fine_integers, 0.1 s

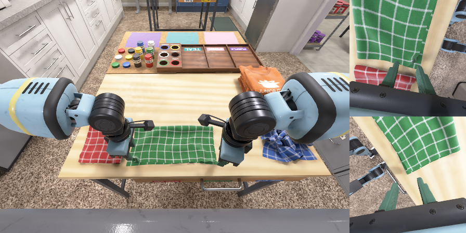R 371 -149 843, 0 0 -100, 95 -30 0, 42. L 401 155 807, -1 0 -100, -100 2 1, 39. Base. Head 0 53. Camera 199 0 1271, 61 0 -80, 0 -100 0
37076,-14904,84291,-25328,-18569,4,4246,40130,15488,80701,21886,-22399,-177,3883,0,0,0,-2,9209

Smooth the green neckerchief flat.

37276,-14903,84291,-25961,-17674,4,4246,40433,15689,79101,22191,-22067,-193,4883,-1,-22,0,-3,9212
